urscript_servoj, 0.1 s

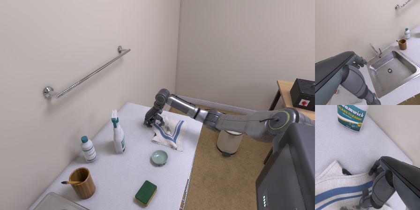R joints 30 41 76 43 -89 -12, 664 -522 9, -30 -6 -95, 93 20 -31, 28, tips 20 24 128, 19 88 130, 7 52 88, -12 48 79, -25 47 71. L joints 23 135 124 119 -55 37, 443 406 512, 0 0 -100, -100 0 0, 114, tips 18 13 147, 25 -124 148, 5 -124 149, -15 -125 145, -33 -123 122. Torso joints 818. Camera 334 266 822, 30 -75 -59, -93 -37 -1
servoj([0.5300, 0.7152, 1.3243, 0.7558, -1.5599, -0.2039]) # right
rq_move(193) # right
set_thumb([0.020, 0.024, 0.128]) # right
set_index([0.019, 0.088, 0.130]) # right
set_middle([0.007, 0.052, 0.088]) # right
set_ring([-0.012, 0.048, 0.079]) # right
set_little([-0.025, 0.047, 0.071]) # right
servoj([0.3957, 2.3628, 2.1629, 2.0739, -0.9519, 0.6489]) # left
rq_move(0) # left
set_thumb([0.018, 0.013, 0.147]) # left
set_index([0.025, -0.124, 0.148]) # left
set_middle([0.005, -0.124, 0.149]) # left
set_ring([-0.015, -0.125, 0.145]) # left
set_little([-0.033, -0.123, 0.122]) # left
set_torso([0.818])

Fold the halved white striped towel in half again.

servoj([0.5355, 0.7245, 1.3334, 0.7692, -1.5659, -0.2005]) # right
rq_move(192) # right
set_thumb([0.019, 0.024, 0.128]) # right
set_ring([-0.012, 0.049, 0.078]) # right
